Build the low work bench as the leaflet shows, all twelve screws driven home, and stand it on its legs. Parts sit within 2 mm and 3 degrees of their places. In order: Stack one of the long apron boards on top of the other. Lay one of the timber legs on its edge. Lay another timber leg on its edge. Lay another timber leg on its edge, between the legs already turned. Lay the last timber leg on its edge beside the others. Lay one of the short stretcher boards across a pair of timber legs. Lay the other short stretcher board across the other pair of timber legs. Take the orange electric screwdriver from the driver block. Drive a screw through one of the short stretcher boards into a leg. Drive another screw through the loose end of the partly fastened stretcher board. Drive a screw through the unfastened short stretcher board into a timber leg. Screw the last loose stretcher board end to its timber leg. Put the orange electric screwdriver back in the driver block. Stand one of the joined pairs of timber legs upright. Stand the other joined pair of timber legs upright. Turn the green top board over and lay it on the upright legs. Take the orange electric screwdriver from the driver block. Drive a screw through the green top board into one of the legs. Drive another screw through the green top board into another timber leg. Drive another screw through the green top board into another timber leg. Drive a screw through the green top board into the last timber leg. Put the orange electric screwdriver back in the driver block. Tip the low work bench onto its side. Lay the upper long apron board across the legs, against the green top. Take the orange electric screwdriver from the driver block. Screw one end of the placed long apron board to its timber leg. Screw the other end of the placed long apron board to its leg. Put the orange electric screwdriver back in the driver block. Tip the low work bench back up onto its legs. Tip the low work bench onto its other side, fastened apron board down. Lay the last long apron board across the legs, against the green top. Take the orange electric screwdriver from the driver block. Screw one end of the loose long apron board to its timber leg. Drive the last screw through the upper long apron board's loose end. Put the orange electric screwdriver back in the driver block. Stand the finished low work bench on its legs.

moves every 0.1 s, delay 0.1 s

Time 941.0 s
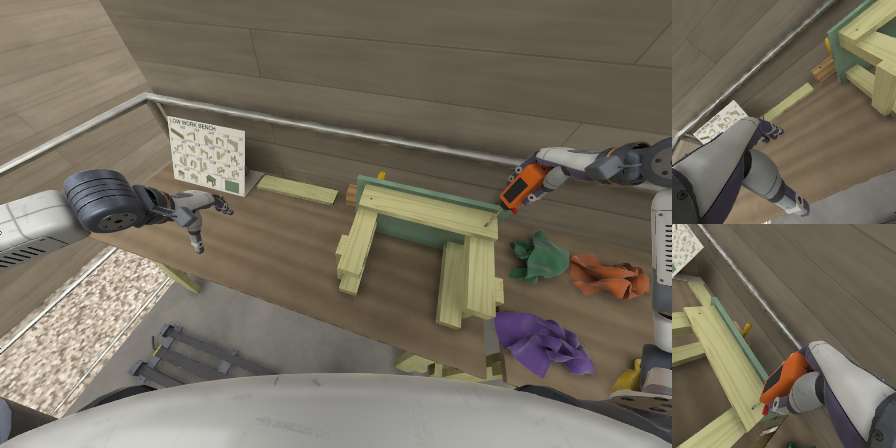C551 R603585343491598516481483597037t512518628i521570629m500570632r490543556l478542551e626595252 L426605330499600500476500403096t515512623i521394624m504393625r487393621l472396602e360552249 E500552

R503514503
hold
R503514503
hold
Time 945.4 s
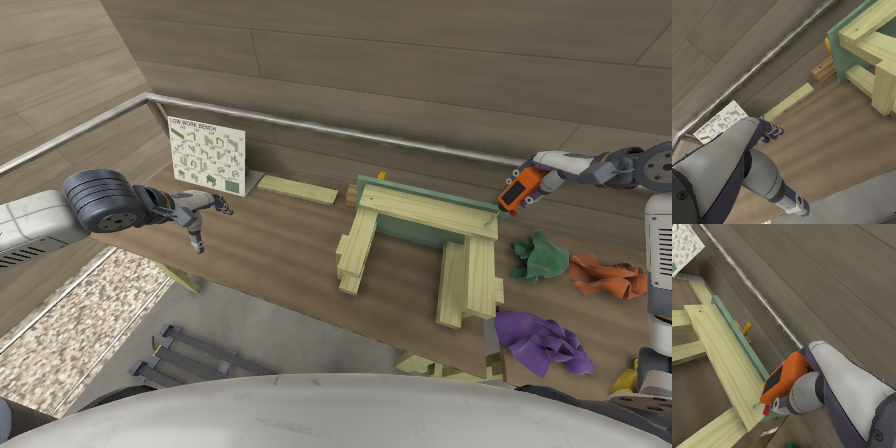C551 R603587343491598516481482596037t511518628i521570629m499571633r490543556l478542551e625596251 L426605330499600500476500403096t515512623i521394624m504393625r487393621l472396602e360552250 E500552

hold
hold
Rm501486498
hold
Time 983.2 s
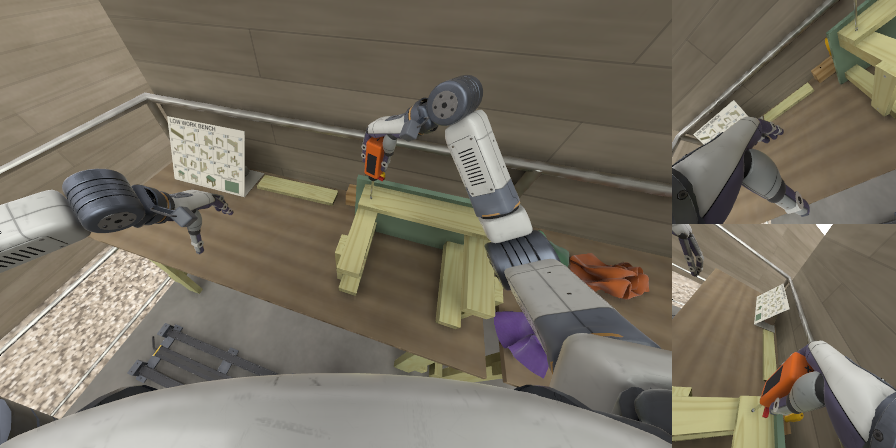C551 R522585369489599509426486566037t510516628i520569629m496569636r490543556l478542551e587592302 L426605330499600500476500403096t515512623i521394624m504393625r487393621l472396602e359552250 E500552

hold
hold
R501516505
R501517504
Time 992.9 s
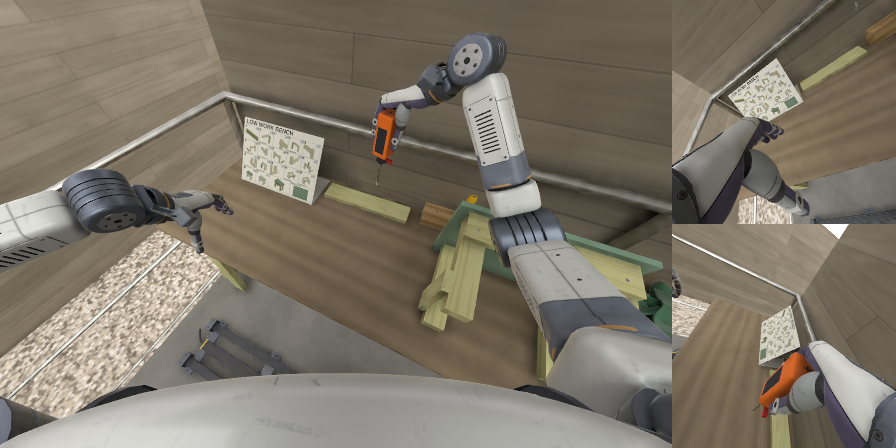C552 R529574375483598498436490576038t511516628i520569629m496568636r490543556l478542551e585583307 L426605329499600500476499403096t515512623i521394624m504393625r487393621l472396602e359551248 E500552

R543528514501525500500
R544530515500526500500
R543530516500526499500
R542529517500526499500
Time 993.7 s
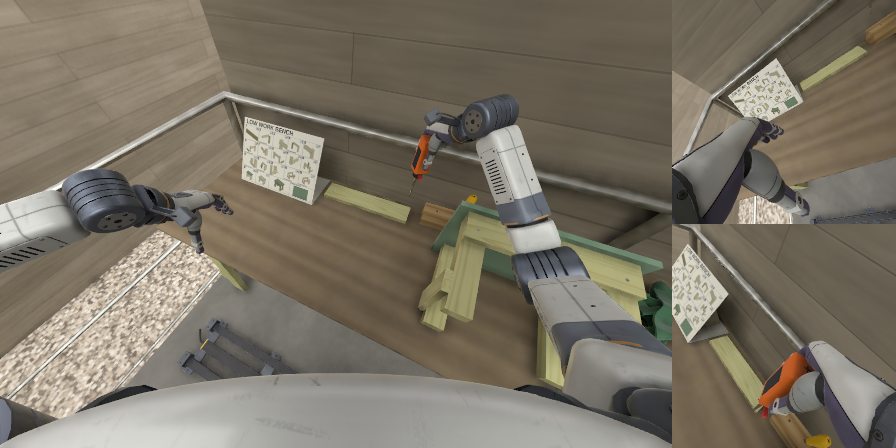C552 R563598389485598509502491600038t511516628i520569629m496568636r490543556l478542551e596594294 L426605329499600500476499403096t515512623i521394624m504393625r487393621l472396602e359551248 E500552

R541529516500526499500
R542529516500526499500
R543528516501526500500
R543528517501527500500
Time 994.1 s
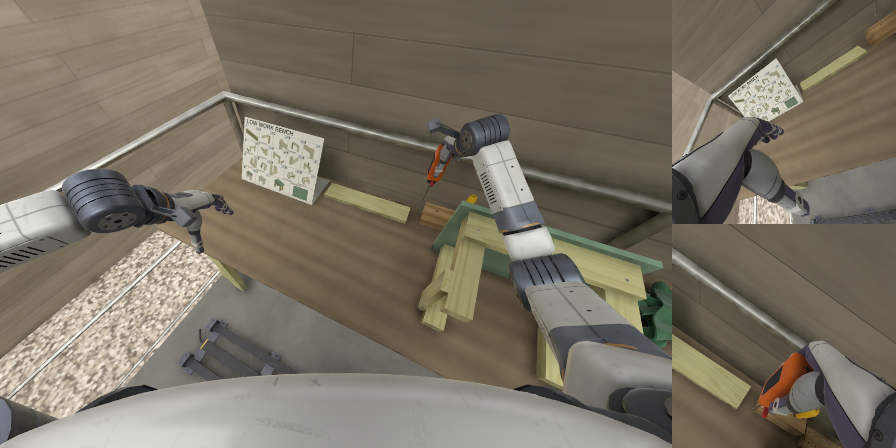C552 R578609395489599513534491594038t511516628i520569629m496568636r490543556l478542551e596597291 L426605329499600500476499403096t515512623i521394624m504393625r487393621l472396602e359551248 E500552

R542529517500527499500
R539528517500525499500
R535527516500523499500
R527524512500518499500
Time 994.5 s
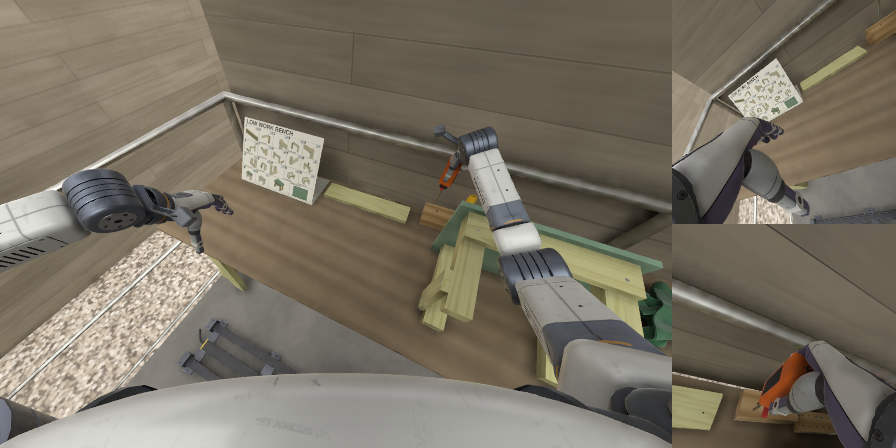C552 R598622403495599517568491573038t511516628i520569629m496568636r490543556l478542551e592597294 L426605329499600500476499403096t515512623i521394624m504393625r487393621l472396602e359551248 E500552

R518520509500513499500
R509515505500507499500
R503509503
R499504501500501500500
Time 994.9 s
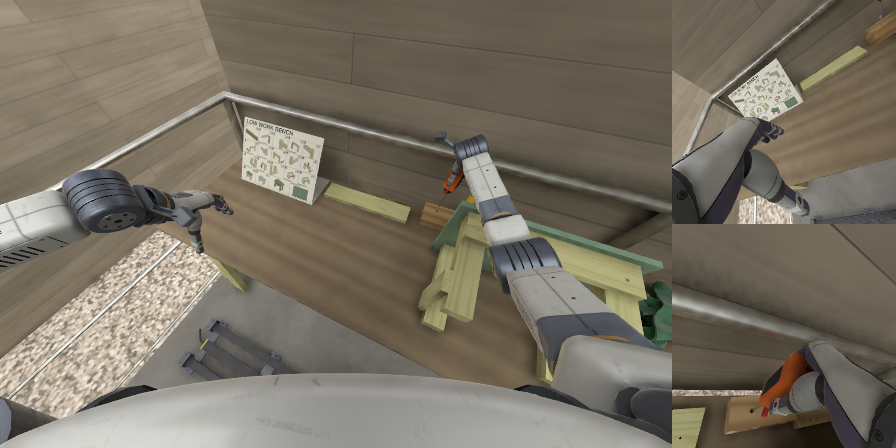C552 R605631407499599517578491561038t511516628i520569629m496568636r490543556l478542551e587594299 L426605329499600500476499403096t515512623i521394624m504393625r487393621l472396602e359551248 E500552

hold
hold
R500498499
hold
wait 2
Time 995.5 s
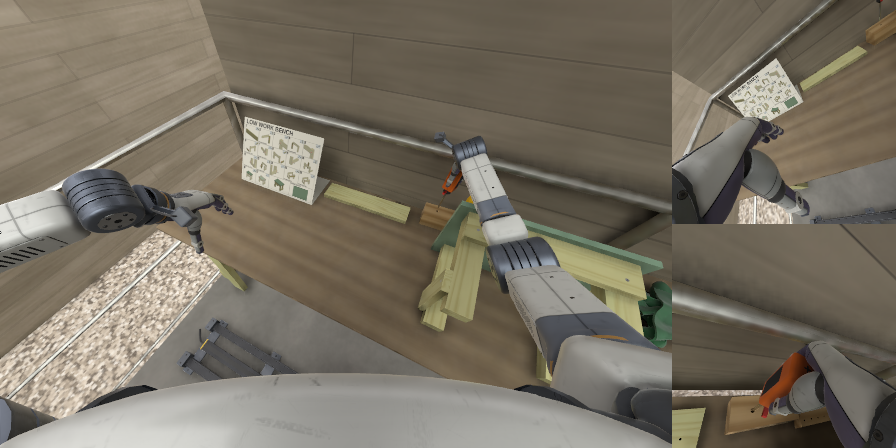C552 R605631407499599517579491561038t511516628i520569629m496568636r490543556l478542551e587594299 L426605329499600500476499403096t515512623i521394624m504393625r487393621l472396602e359551248 E500552

hold
hold
R500498500
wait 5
R501496501500500499500
R503495501
R502496501500500499500
R501500499
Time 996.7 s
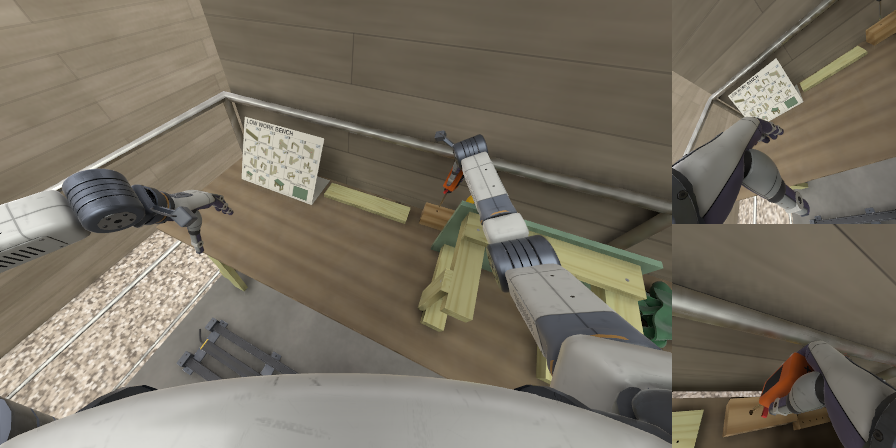C552 R605631407500599517579490561038t511516628i520569629m496568636r490543556l478542551e587594299 L426605329499600500476499403096t515512623i521394624m504393625r487393621l472396602e359551248 E500552

hold
hold
hold
R499499500
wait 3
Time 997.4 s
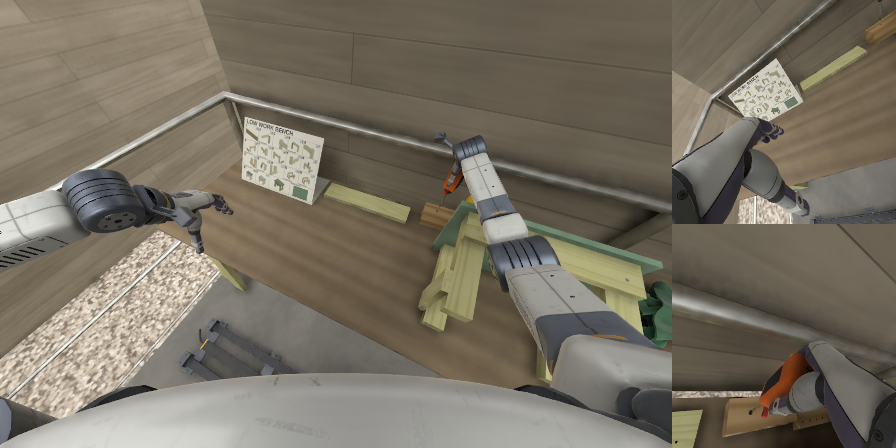C552 R605631407500599517579490561038t511516628i520569629m496568636r490543556l478542551e587594299 L426605329499600500476499403096t515512623i521394624m504393625r487393621l472396602e359551248 E500552

hold
R500503499
R500507499
R499511499
R499510499
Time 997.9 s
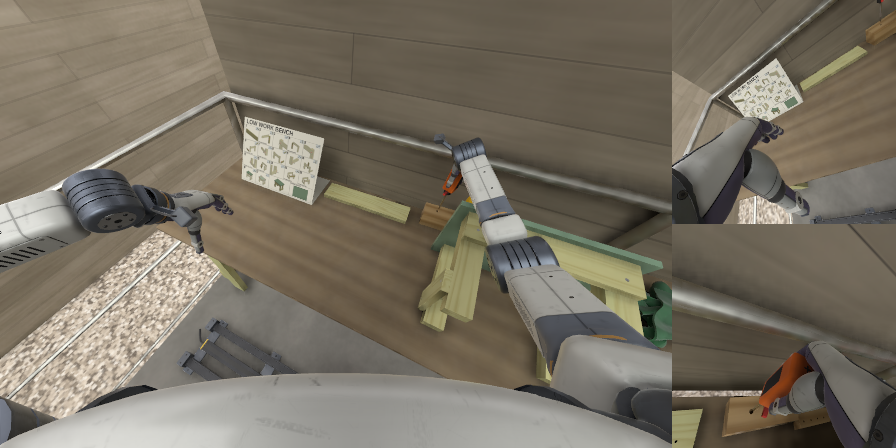C552 R605633407500599517579490561038t511516628i520569629m496568636r490543556l478542551e586594299 L426605329499600500476499403096t515512623i521394624m504393625r487393621l472396602e359551248 E500552

R500509499
R501507499
R501506499
R500505499
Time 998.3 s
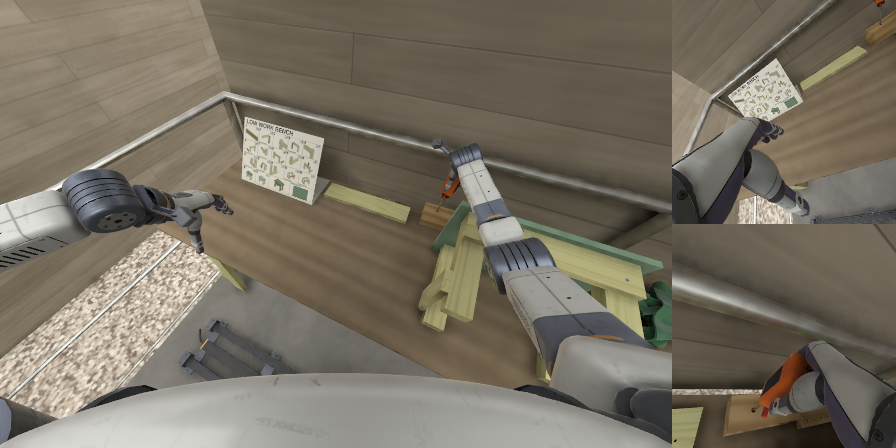C552 R605637407500599517579490561038t511516628i520569629m496568636r490543556l478542551e586595299 L426605329499600500476499403096t515512623i521394624m504393625r487393621l472396602e359551248 E500552

hold
hold
hold
R500505499
R501512499
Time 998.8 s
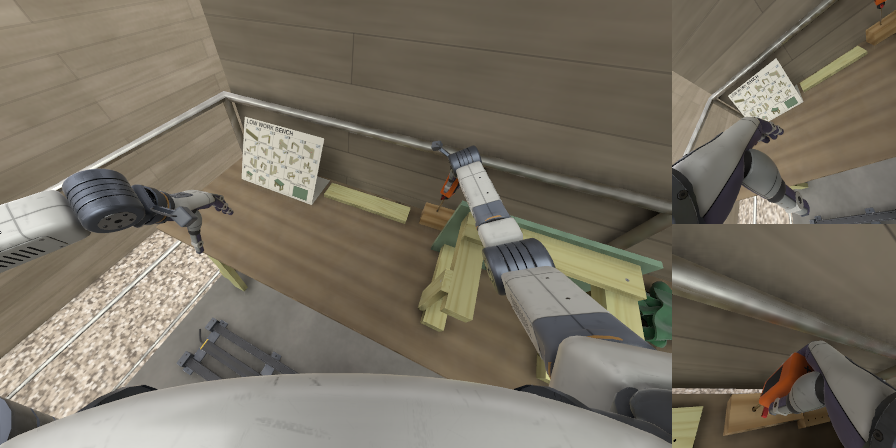C552 R605638407500599517579490561038t511516628i520569629m496568636r490543556l478542551e585595299 L426605329499600500476499403096t515512623i521394624m504393625r487393621l472396602e359551248 E500552

R500520499
R500521499
R499522499
R500519499
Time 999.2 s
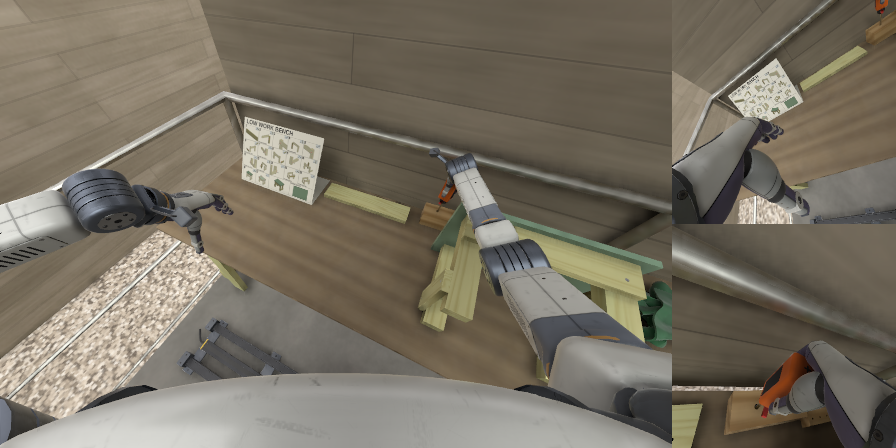C552 R606646407500599517579490561038t511516628i520569629m496568636r490543556l478542551e584596299 L426605329499600500476499403096t515512623i521394624m504393625r487393621l472396602e359551248 E500552

R500513500
R500507500
hold
R499499500
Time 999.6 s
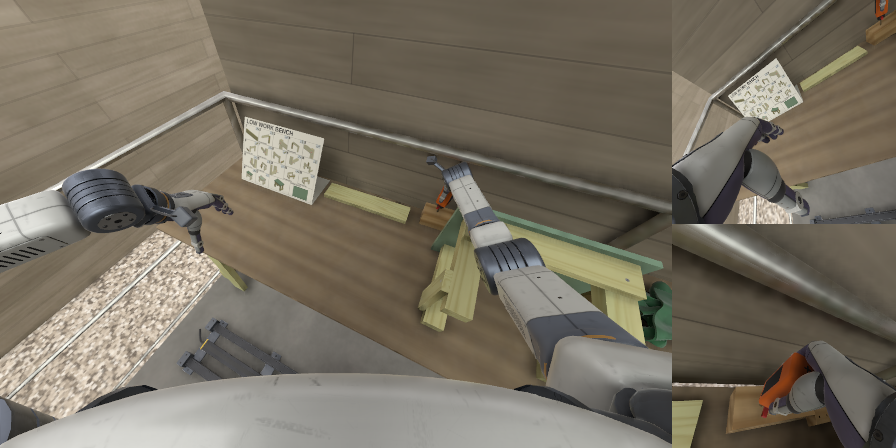C552 R606652407500599517579490561038t511516628i520569629m496568636r490543556l478542551e582596300 L426605329499600500476499403096t515512623i521394624m504393625r487393621l472396602e359551248 E500552

hold
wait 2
R500500500t500510500i500496500m502492499
Rt500502500i500499500m500499500
Rt500499500i499501500m499501500
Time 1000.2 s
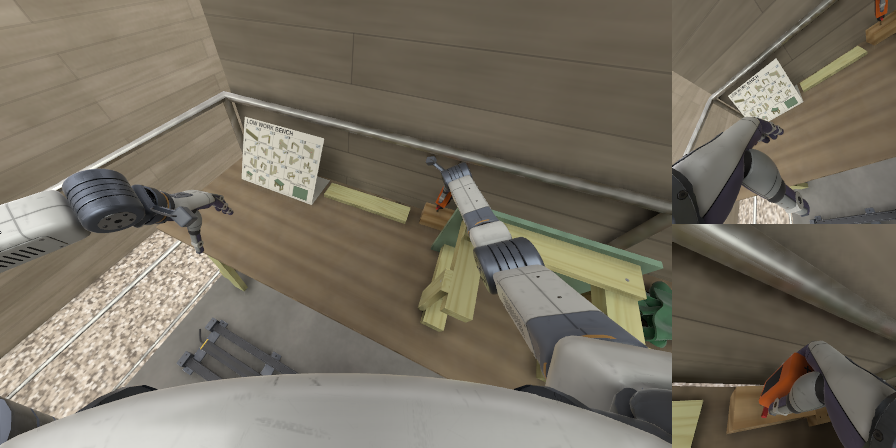C552 R606652407500599517579490561039t511515628i520570629m496569637r490543556l478542551e582596300 L426605329499600500476499403096t515512623i521394624m504393625r487393621l472396602e359551248 E500552

R499498499t500498500i499503499m498503500
Rt501494500i499508498m499506498r500499501l500499501
Rt502484498i500520496m503518492r500500503
Rt504478496i502527494m508526486r500499504l501498505
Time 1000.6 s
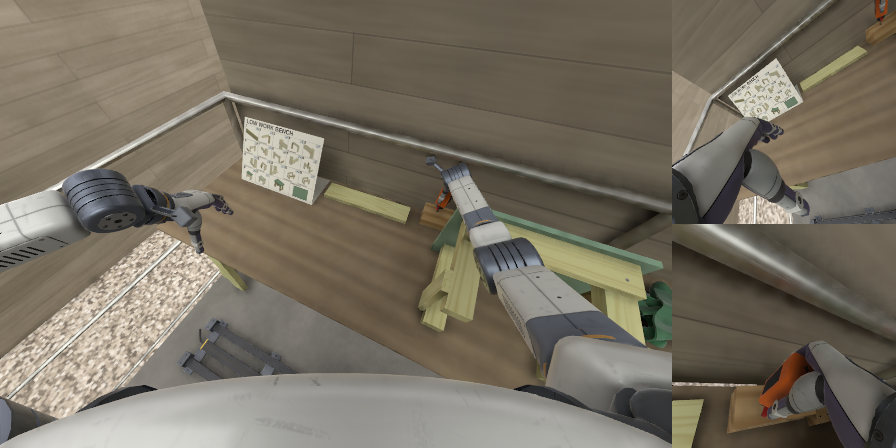C552 R605652407500599517579490561051t511509627i519576627m495573635r490543557l478541551e582596300 L426605329499600500476499403096t515512623i521394624m504393625r487393621l472396602e359551248 E500552

Rt503481496i504517497m506520491r500499503l501499503
Rt502490497i503503500m506507496r500498506l501499506
Ri502495502m504498501 L500500500
Rt500499500m503496501r500499504l500499504
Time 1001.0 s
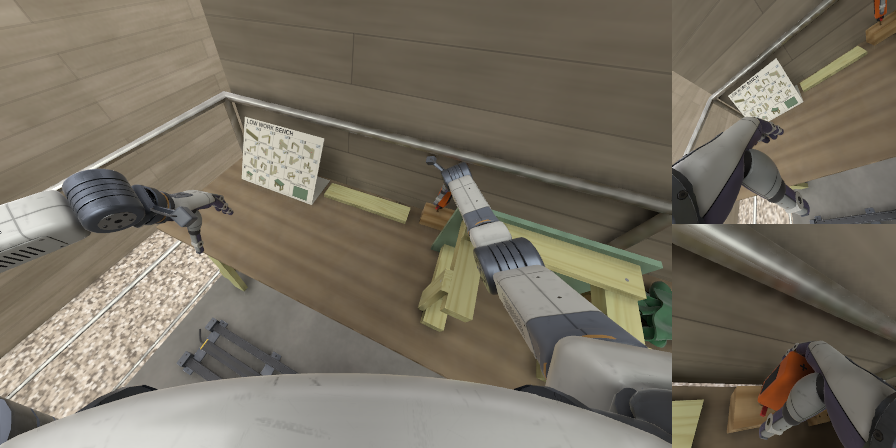C552 R605652407500599517579490561091t515489623i523595624m503595625r490541563l479539557e582596300 L426605330499600500476499403096t515512623i521394624m504393625r487393621l472396602e359552249 E500552

Rt500502501i501497501
Rt500505501r500500501
Rt500508501i500499500m501499499
Rt500509501
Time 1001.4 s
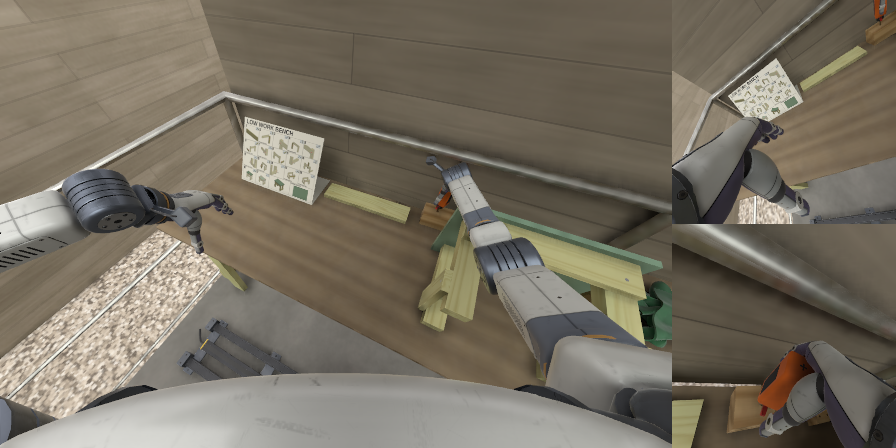C552 R605652407500599517579490561084t515492624i524591626m505591626r490540566l478539559e582596300 L426605329499600500476499403096t515512623i521394624m504393625r487393621l472396602e359551249 E500552

Rt500508500m501500500
Rt500506500
Rt500504500
hold
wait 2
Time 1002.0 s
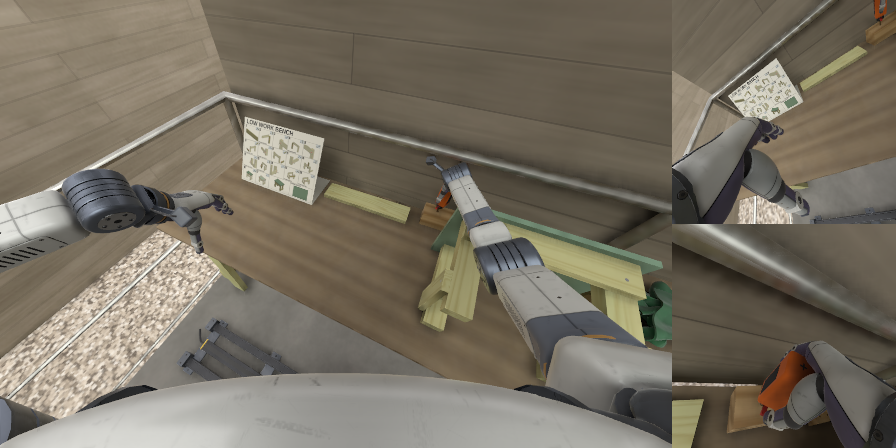C552 R605652407500599517579490561073t515503625i524591625m507591625r490540566l478539560e582596300 L426605329499600500476499403096t515512623i521394624m504393625r487393621l472396602e359551248 E500552

hold
R500499500
R500497499499500500500
R499493497498499501500
R498488495497499502500
R498483494496499503500
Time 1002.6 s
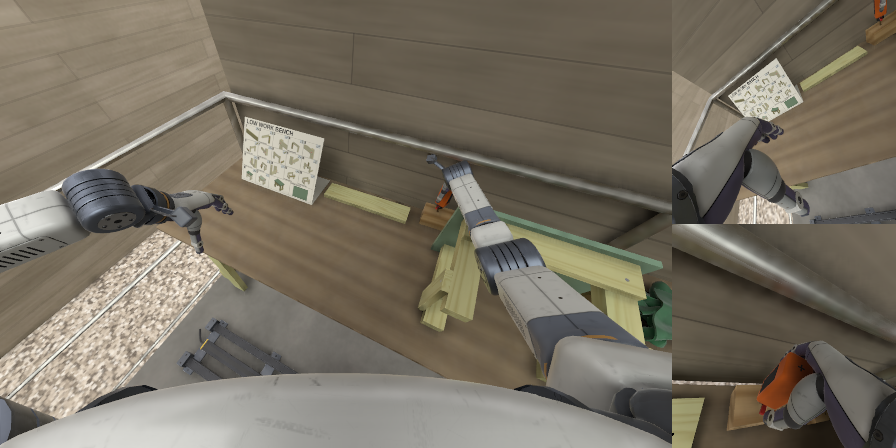C552 R605650406499599515578491562073t515503625i524591625m507591625r490540566l478539560e582596299 L426605329499600500476499403096t515512623i521394624m504393625r487393621l472396602e359551248 E500552

R498476495496499502500
R498468496497499502500e511495499
R498460496e513494498
R497454493
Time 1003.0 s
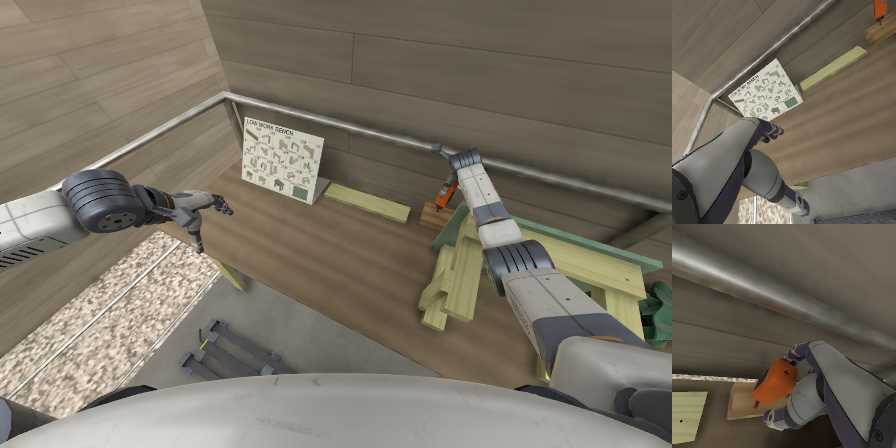C552 R604639404496599511578497563073t515503625i524591625m507591625r490540566l478539560e586596298 L426605329499600500476499403096t515512623i521394624m504393625r487393621l472396602e359551248 E500552

R494452487
R490454480
R486458471
R482466464499498500500
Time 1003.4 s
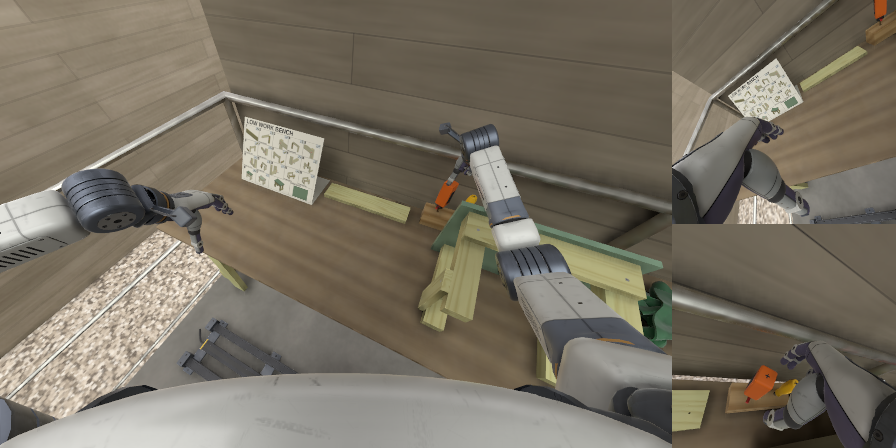C552 R601620398496599511578496563073t515503625i524591625m507591625r490540566l478539560e591595296 L426605329499600500476499403096t515512623i521394624m504393625r487393621l472396602e359551248 E500552

R480473459499495500500
R479480456499490499500
R480486455498484499500e522511471
R482490456498479499500e524508469
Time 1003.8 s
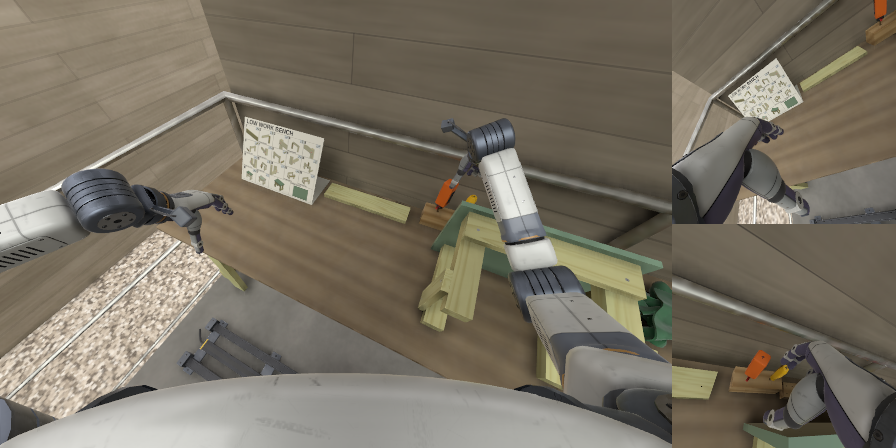C552 R593610381496599510571495570073t515503625i524591625m507591625r490540566l478539560e597601288 L426605329499600500476499403096t515512623i521394624m504393625r487393621l472396602e359551248 E500552

R482493457497476498500e524506468
R482495458498474498500e523504468
R482496457498473498500
R482497457498473498500
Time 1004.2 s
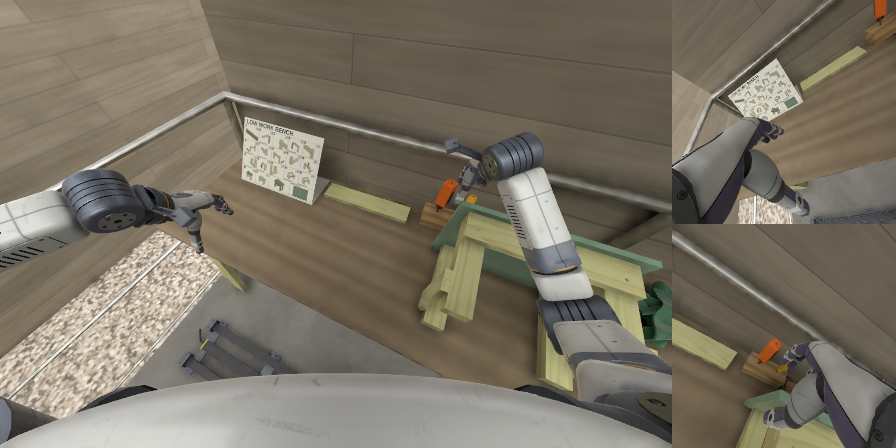C552 R585607363497600507544495590073t515503625i524591625m507591625r490540566l478539560e606603275 L426605329499600500476499403096t515512623i521394624m504393625r487393621l472396602e359551248 E500552

R480498456497474498500
R478498455497474499500
R478498455498473499500
R480498459498474498500
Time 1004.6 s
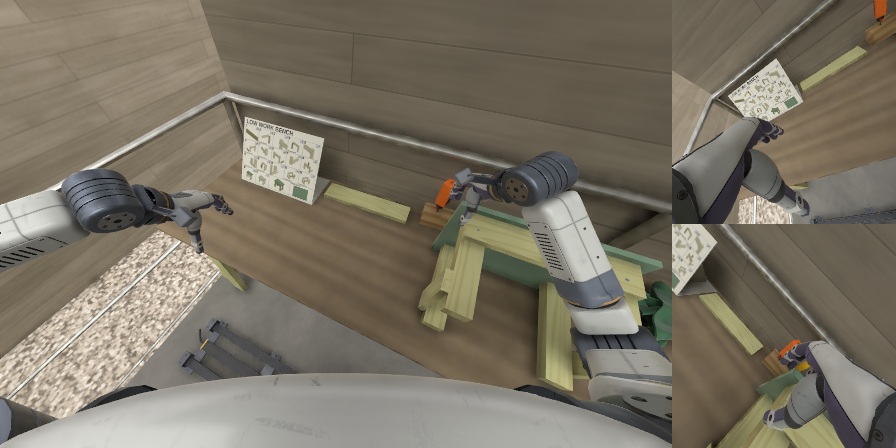C552 R577606345498600503509497600073t515503625i523591625m507591625r490540566l478539560e614603262 L426605329499600500476499403096t515512623i521394624m504393625r487393621l472396602e359551248 E500552

R484498464498477498500
R487497471498481499500
R491498479499487500500
R495500487499492500500
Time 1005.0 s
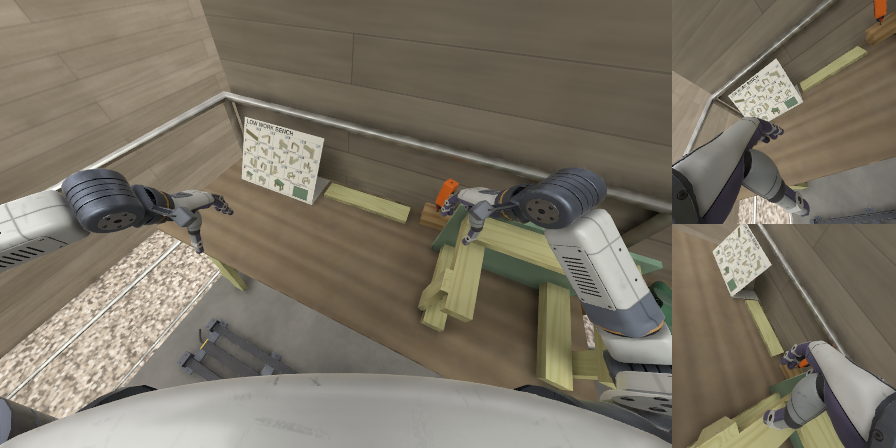C552 R571605331501600501479499598073t515503625i523591625m507591625r490540566l478539560e620601253 L426605329499600500476499403096t515512623i521394624m504393625r487393621l472396602e359551249 E500552

hold
hold
hold
hold
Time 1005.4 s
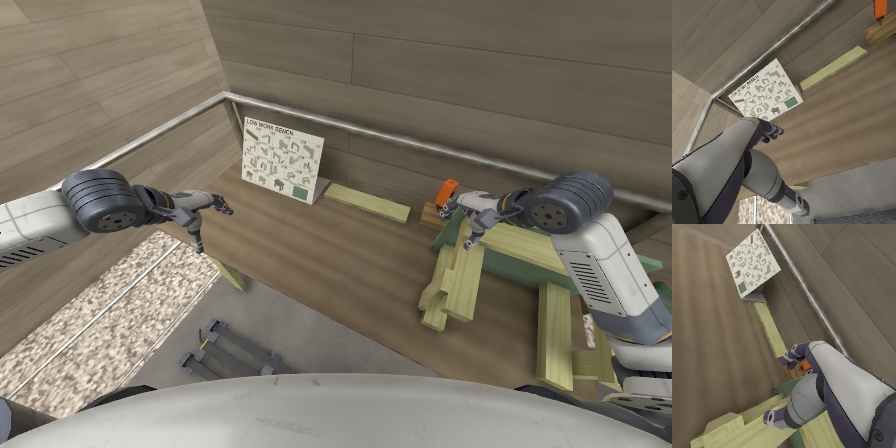C552 R570605328501600500474500597073t515503625i523591625m507591625r490540566l478539560e621600250 L426605329499600500476499403096t515512623i521394624m504393625r487393621l472396602e359551248 E500552

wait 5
R501500501
B499496497
B495489490
B489479481
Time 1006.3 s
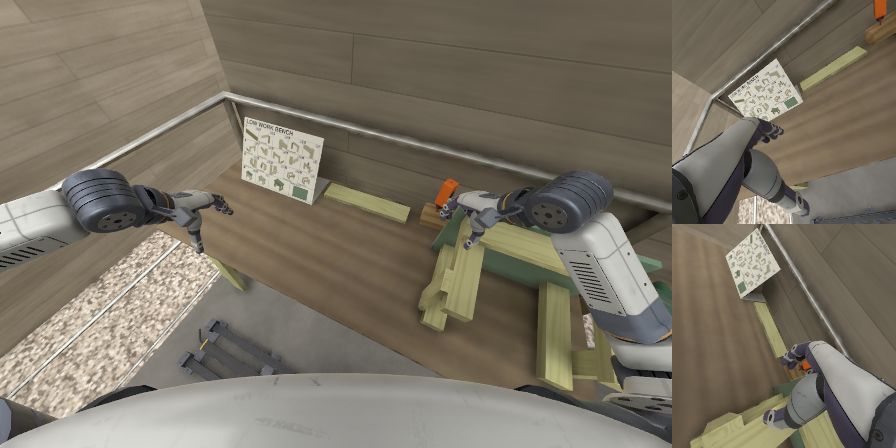C552 R570605329501600500474500597073t515503625i523591625m507591625r490540566l478539560e622600250 L426605329499600500476499403096t515512623i521394624m504393625r487393621l472396602e359551248 E500552

B485469473
R505501497 B482459465
B479451459
B478445454
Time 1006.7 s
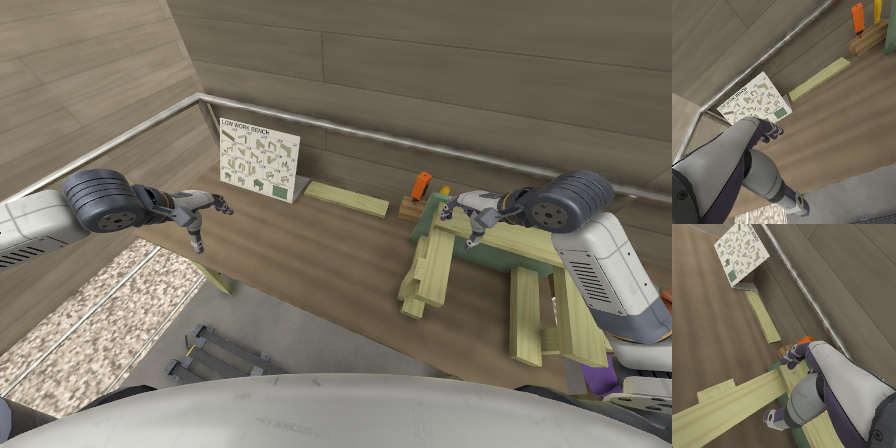C552 R571605329501600500474500597073t515503625i523591625m507591625r490540566l478539560e622600250 L426605329499600500476499403096t515512623i521394624m504393625r487393621l472396602e360551248 E500552

B479440450
B480437447
B482436447
B485437449
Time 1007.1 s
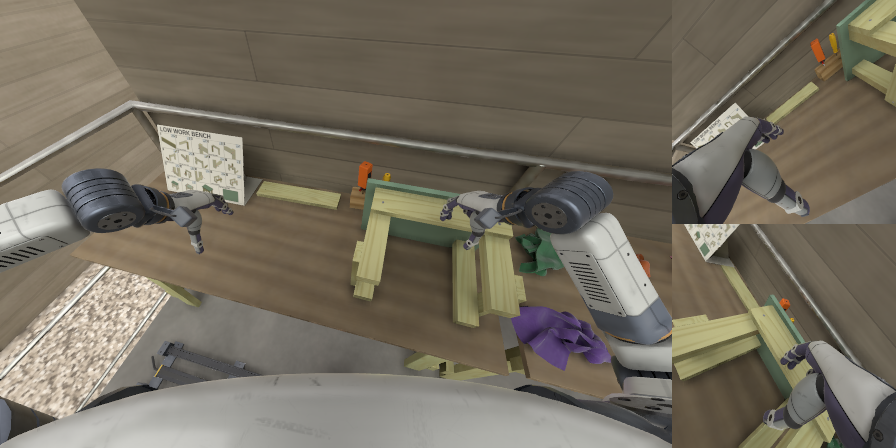C552 R570605329501600500474500597073t515503625i523591625m507591625r490540566l478539560e622600250 L426605329499600499476499403096t515512623i521394624m504393625r487393621l472396602e359551248 E500552

L500500500 B488440453
B492446457
B495454463
B497462469
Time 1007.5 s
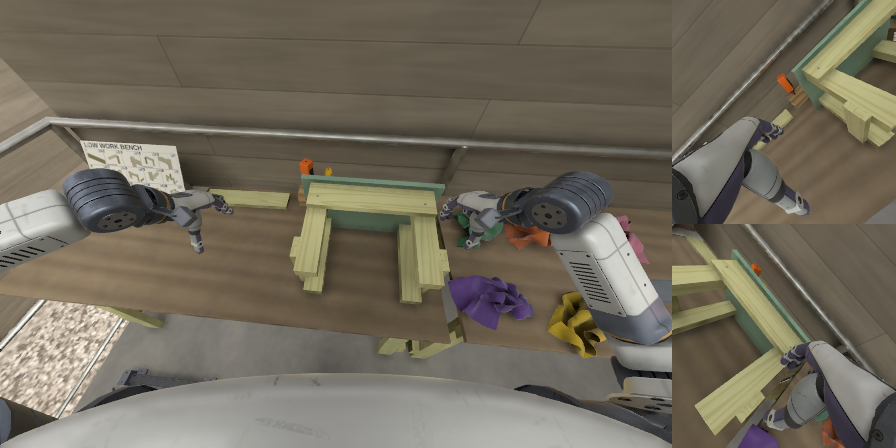C552 R570605329500600500474500597073t515503625i523591625m507591625r490540566l478539560e620600250 L426605330498600500476499403096t515512623i521394624m504393625r487393621l472396602e358552249 E500552

B498472478
B499484487
hold
hold
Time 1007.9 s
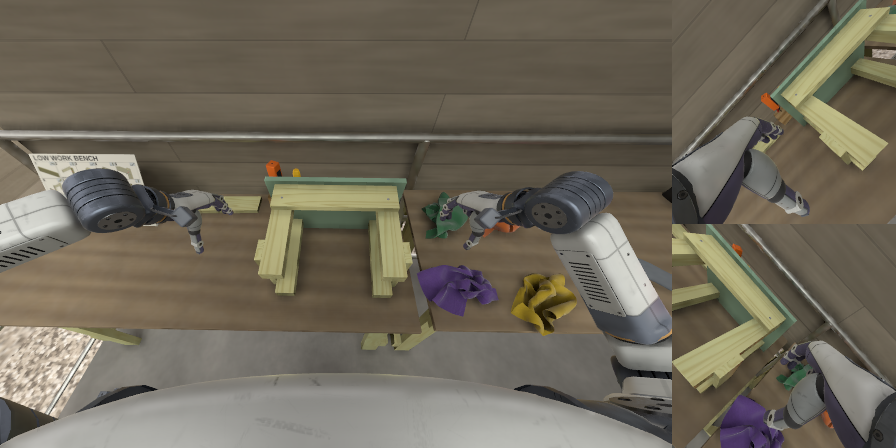C552 R570605329500600500474500597073t515503625i523591625m507591625r490540566l478539560e619600250 L425605329498600500476499403096t515512623i521394624m504393625r487393621l472396602e357552249 E500552

hold
hold
hold
hold
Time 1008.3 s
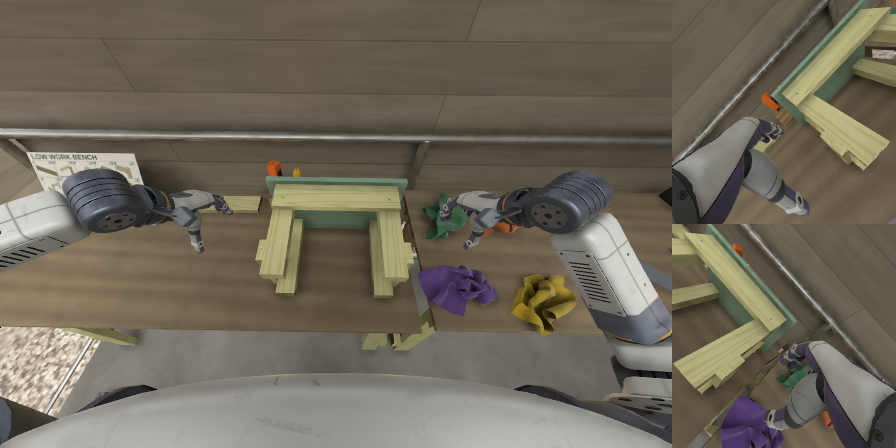C552 R571605329501600500474500597073t515503625i523591625m507591625r490540566l478539560e622600250 L426605329499600500476499403096t515512623i521394624m504393625r487393621l472396602e360551248 E500552

hold
hold
hold
hold
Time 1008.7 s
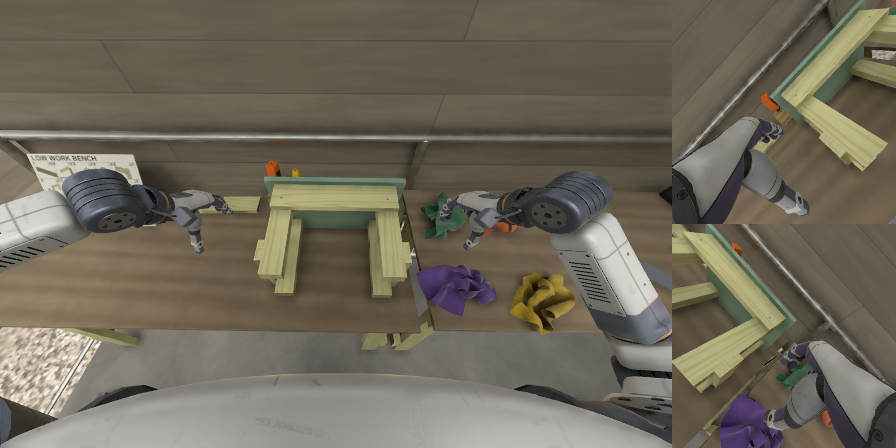C552 R570605329500600500474500597073t515503625i523591625m507591625r490540566l478539560e621600250 L426605329499600500476499403096t515512623i521394624m504393625r487393621l472396602e359551249 E500552

hold
hold
R500503500e500503500 L500503500e500503500
R499510500e500510500 L499511500e500510500
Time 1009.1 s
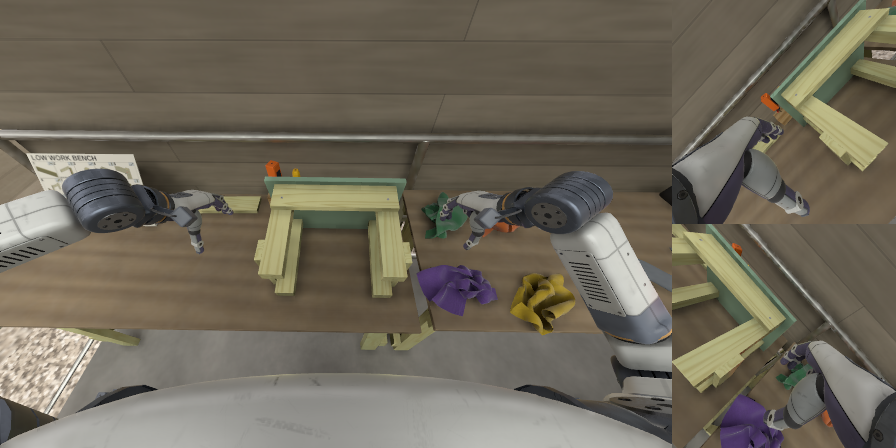C552 R570605329500600500474500597073t515503625i523591625m507591625r490540566l478539560e621600250 L426605330499600500476499403096t515512623i521394624m504393625r487393621l472396602e359551249 E500552

R499519500e500518499 L499519500e500518500
R500526500e499523497 L500526500e500522500
R501528500e499524497 L501527500e500523501
R501525500e500523499 L501525500e500523501
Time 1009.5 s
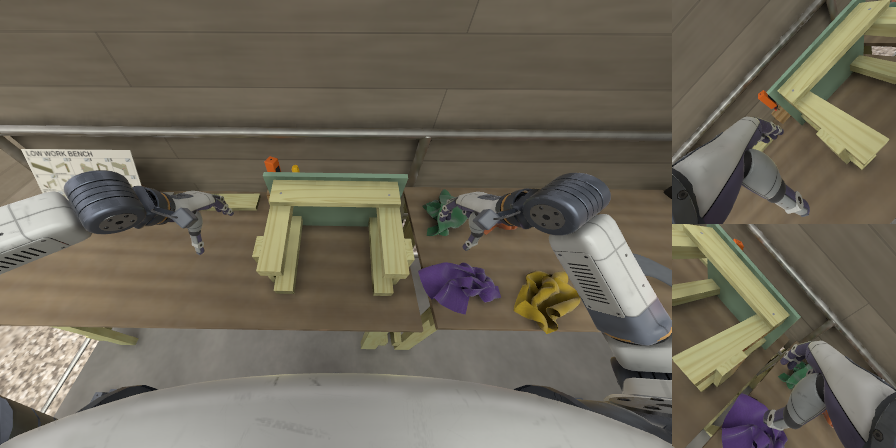C552 R570606329501600500474500597073t515503625i523591625m507591625r490540566l478539560e621600250 L426606329499600500476499403096t515512623i521394624m504393625r487393621l472396602e359552249 E500552

R500523500e500523500 L500523500e500523500
R500522500e500522501 L500522500e500523500
R500521500e500522501 L500521500e500523500
R500516500e501520504 L500516500e500522500
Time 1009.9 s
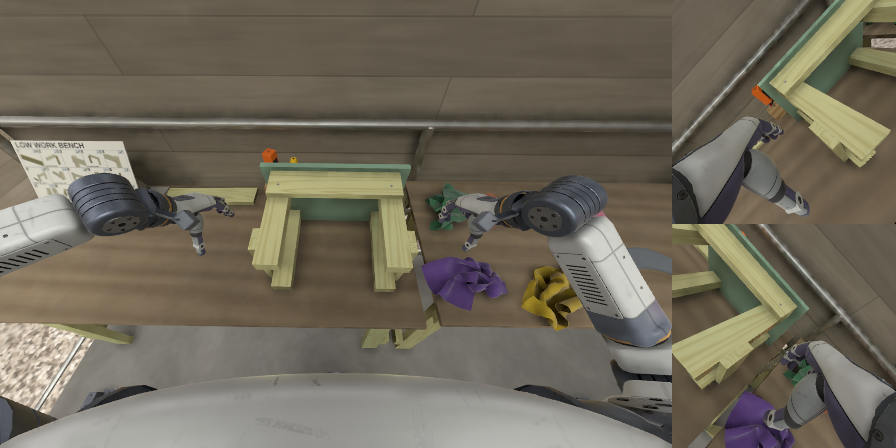C552 R570607329500600500474500597073t515503625i523591625m507591625r490540566l478539560e621601249 L426607329499600500476499403096t515512623i521394624m504393625r487393621l472396602e359552249 E500552

R500509500e501514504 L500509500e500515499
hold
hold
hold
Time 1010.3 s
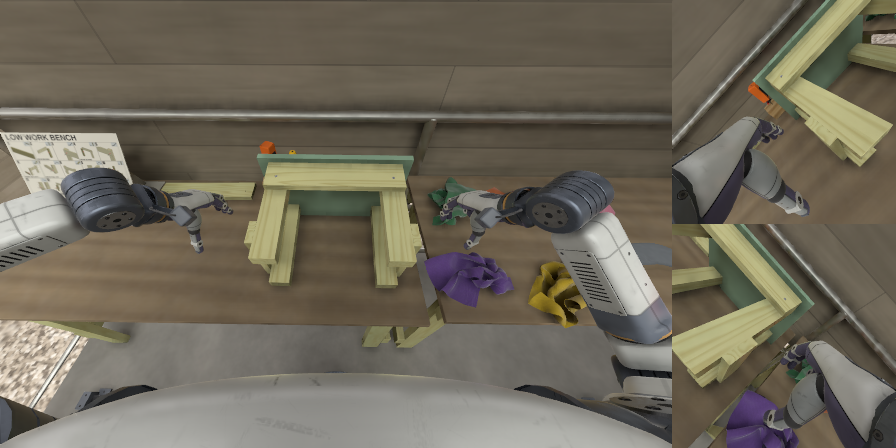C552 R570605329500600500474500597073t515503625i523591625m507591625r490540566l478539560e621600250 L426604329499600500476499403096t515512623i521394624m504393625r487393621l472396602e359551248 E500552

hold
L500501500
hold
hold
Le501505499
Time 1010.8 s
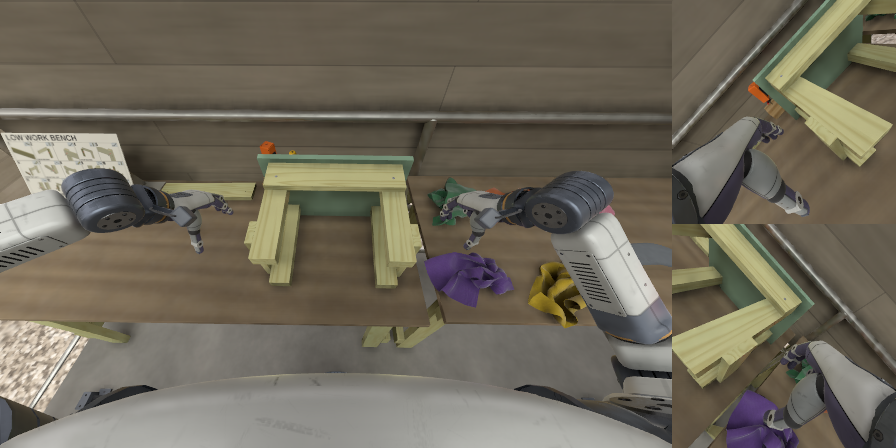C552 R570605329501600500474500597073t515503625i523591625m507591625r490540566l478539560e621600250 L426605329499600500476499403096t515512623i521394624m504393625r487393621l472396602e359552248 E500552

hold
Re499501501 Le500509499
hold
Le501509499
